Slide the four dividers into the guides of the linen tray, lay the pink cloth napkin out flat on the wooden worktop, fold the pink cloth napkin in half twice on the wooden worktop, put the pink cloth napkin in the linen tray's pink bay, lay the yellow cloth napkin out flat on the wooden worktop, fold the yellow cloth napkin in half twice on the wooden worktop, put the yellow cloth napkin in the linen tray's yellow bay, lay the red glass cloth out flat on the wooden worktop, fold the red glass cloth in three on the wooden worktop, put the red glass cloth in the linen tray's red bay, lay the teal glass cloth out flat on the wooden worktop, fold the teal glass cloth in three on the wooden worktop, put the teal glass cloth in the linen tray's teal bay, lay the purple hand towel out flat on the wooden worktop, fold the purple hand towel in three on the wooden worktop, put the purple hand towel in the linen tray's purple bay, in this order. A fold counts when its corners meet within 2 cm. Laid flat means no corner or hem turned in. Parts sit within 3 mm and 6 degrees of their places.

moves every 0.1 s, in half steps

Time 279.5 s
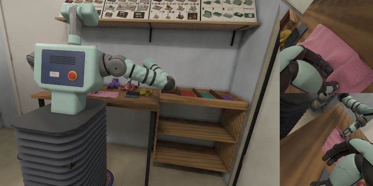C515 R489554514500600500401500514044t512511604i518567605m503568605e539533450 L399581544500600500401500516018t512476604i518446605m504446605e321559510

Lt500507500
Lt500506500i500495500m500496500
Lt500507500i500495500
L498498498t500507500i500494500m499496500
Lt501508500i500493500m499495500
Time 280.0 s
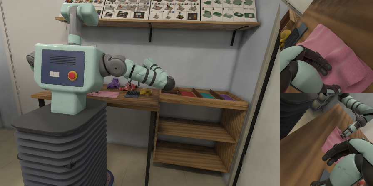C515 R489554514500600500401500514044t512511604i518567605m503568605e539533450 L399581544500600500401500516030t512483604i518439605m504441605e321559510

Lt501507500m499495500
L500500498t501507500m500496500
Lt500506500i500497500m500495500
Lt500507499i500495500m500493500
Lm500494500
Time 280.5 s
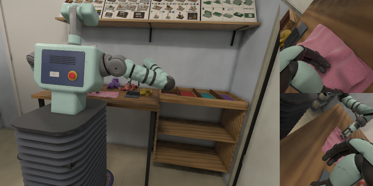C515 R489554514500600500401500514044t512511604i518567605m503568605e539533450 L399581544500600500401500516046t513492604i518433605m503434605e321559510

Li500496500m500495500
Lt500496501i500502500m500501500
Lt500483500i500511499m500506500
Lt501473497i500517498m500509499
Lt502474495i500517497m500510498
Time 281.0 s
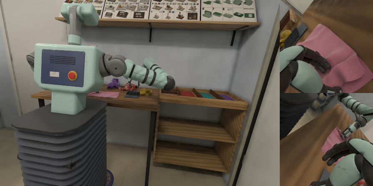C515 R489554514500600500401500514044t512511604i518567605m503568605e539533450 L400581544500600500401500516030t513481604i518440604m503436605e321559510

Lt502479494i500515497m500511498
Lt500493498i500507499m500508499
Lt499502502i500502501m500505501
Lt499507503i500499501
Li500499501m500502501
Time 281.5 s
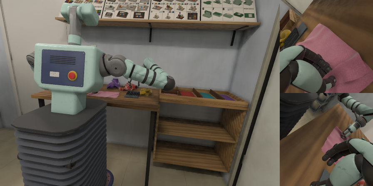C515 R489554514500600500401500514044t512511604i518567605m503568605e539533450 L399581544500600500401500516005t514467602i518452603m503447604e321559510

Lt499505502i500499501
Li500499501
Lt499503501m500501501
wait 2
L498490498t500502501i500499501
L496482498
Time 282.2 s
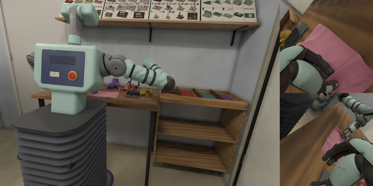C515 R489554514500600500401500514044t512511604i518567605m503568605e539533450 L399581544500600500401500516011t513473604i518450605m503449605e321558510

L496478498t500503501i500495501m500496500
L496476498500500502500t500508500i500490500m500490500
L492476499501500510500t500513500i500485500m500487500
L488480497504500520500t500512500i500487500m500487500
L485482496505500524500t500508500m500492500
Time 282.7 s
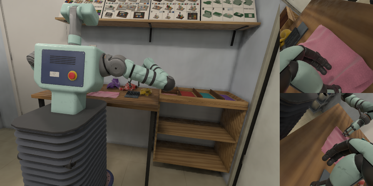C515 R489554514500600500401500514044t512511604i518567605m503568605e539533450 L398575544492600502402492516037t513485604i518436605m503436605e319552514

L481486496503500526500
L481488496503500526500
L482488498505500526500
L484490498505500522500
L488492497502500514500
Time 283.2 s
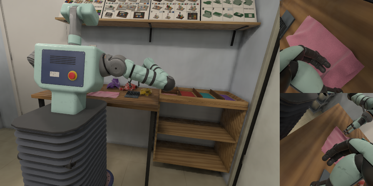C515 R489554514500600500401500514044t512511604i518567605m503568605e539533450 L393573544471596506406470515044t513489604i518432605m503432605e319542521

L494494497501500508500
L496496497
hold
hold
L500500500499500494500t500501500
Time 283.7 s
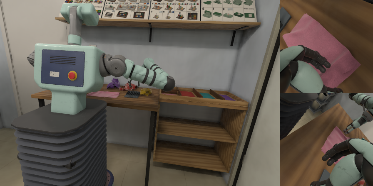C515 R489554514500600500401500514044t512511604i518567605m503568605e539533450 L391572544466594506407465515044t513489604i518432605m503432605e319541522

L500504500499500488500t500502500i500499500m500499500e498526484
L500506500496500480500
L502506502495500476500t500502500i500498500m500498500
L502510504497500474500i500498500
L500512504497500474500t500502500i500498500m500498500
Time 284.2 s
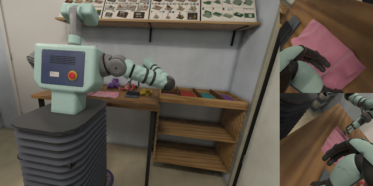C515 R489554514500600500401500514044t512511604i518567605m503568605e539533450 L393575545484599503403483516047t513491604i518431605m503431605e317549516

L500510502495500474500i500498500
L502512500495500476500
L500514500498500484500
L500514500
L500514498
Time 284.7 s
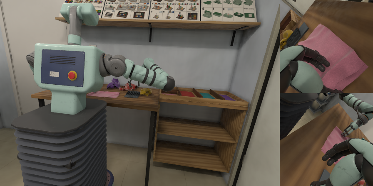C515 R489554514500600500401500514044t512511604i518567605m503568605e539533450 L394579545501600500401501516050t513492604i518429605m503429605e316556509

L500510498
L500504498
hold
hold
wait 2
L498500500
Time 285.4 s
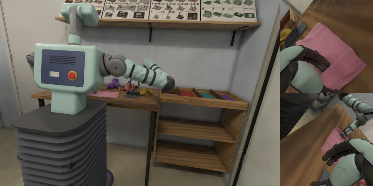C515 R489554514500600500401500514044t512511604i518567605m503568605e539533450 L394581545500600500401500516050t513492604i518429605m503429605e316557509

hold
L500500498
L500502498
L498502498m500499500
L498502498t500497500i500501500m500501500
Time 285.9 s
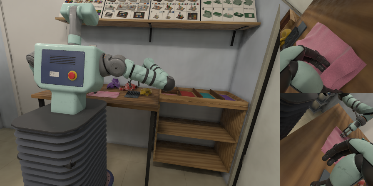C515 R489554514500600500401500514044t512511604i518567605m503568605e539533450 L394581545501600500401501516050t513492604i518429605m503430605e317557508

L498502498500500500500t500491500i500505500m500503500
L500502498t500497500i500502500m500501500
L502502498t500501500
Lt500499500
Lt501492499i500504500m500502500
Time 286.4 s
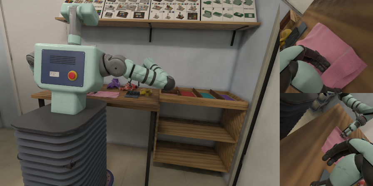C515 R489554514500600500401500514044t512511604i518567605m503568605e539533450 L394581545501600500401501516044t513488604i518431605m503431605e317557508

Lt501485498i500509499m500504500
L500500498t501482496i500512498m500506499
Lt500490498i500509499m500505500
L500500498t500497500m500504500
L502500498t500502501i500501500
